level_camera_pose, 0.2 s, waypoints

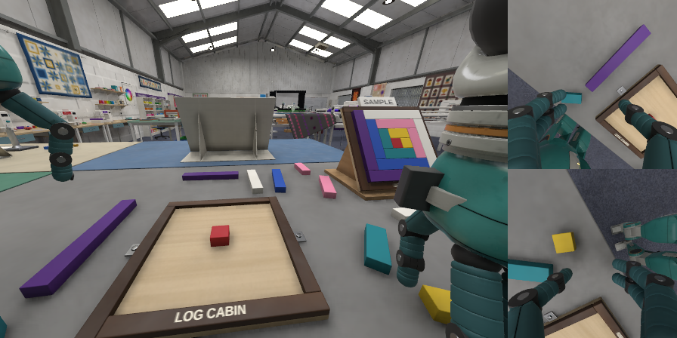R 159 174 105, 0 100 0, -37 0 -93, 57, tips 0 -38 145, 12 37 147, -12 37 147. L -272 71 164, -1 100 1, 66 0 75, 75, tips 0 47 145, 12 -45 146, -12 -45 146. Base. Camera 217, 0 33 94, 100 0 0
R540543276500600500463500407057t500500500i500500500m500500500 L432518291499600501566500575075t500500500i500500500m500500500 B500500500

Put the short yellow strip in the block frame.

R541540277500600500465500407058t500499500 L432518291499600501566500575076
